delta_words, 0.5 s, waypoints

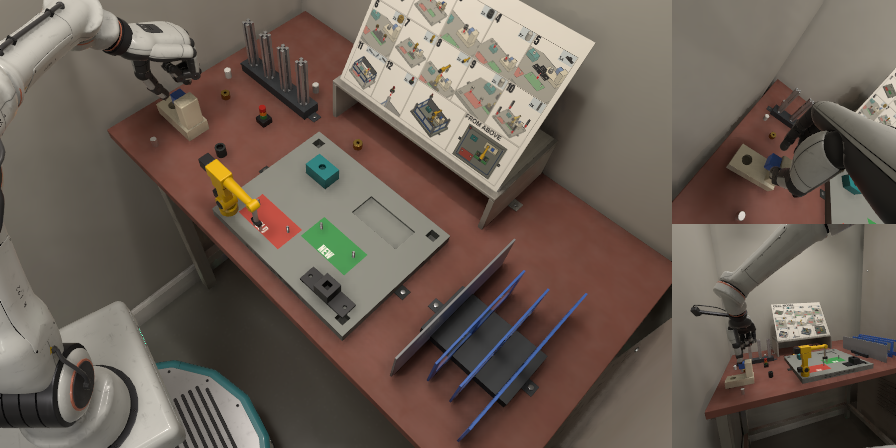R -341 832 872, 3 100 2, 72 -3 70, 20, tips 22 38 176, 22 96 178, 9 61 105, -14 57 94, -30 56 85. Base. Camera 956, 0 85 53, 100 0 0

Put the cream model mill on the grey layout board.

R left 1 down 34 tipaway 0 open 1t500500500i500500500m500500500r500500500l500500500 B500500500
